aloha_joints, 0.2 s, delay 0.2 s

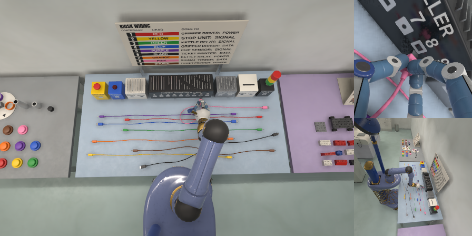R joints 21 55 3 124 -18 -62 61, 605 -111 57, 89 -1 -45, 19 -90 40, 4, tips 0 -14 145, 1 0 140, -10 11 146. Torso joints 589. Base. Camera 189 39 1264, 26 0 -97, -3 -100 0
[0.367, 0.961, 0.044, 2.168, -0.311, -1.083, 1.069, 0.03, 0.000, -0.014, 0.145, 0.001, 0.000, 0.140, -0.010, 0.011, 0.146, 0.589, 0.000, 0.000, 0.000]

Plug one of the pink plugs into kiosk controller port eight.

[0.368, 0.992, 0.052, 2.161, -0.291, -1.139, 1.064, 0.00, 0.000, 0.002, 0.136, -0.004, -0.003, 0.136, 0.004, -0.010, 0.133, 0.589, 0.000, 0.000, 0.000]
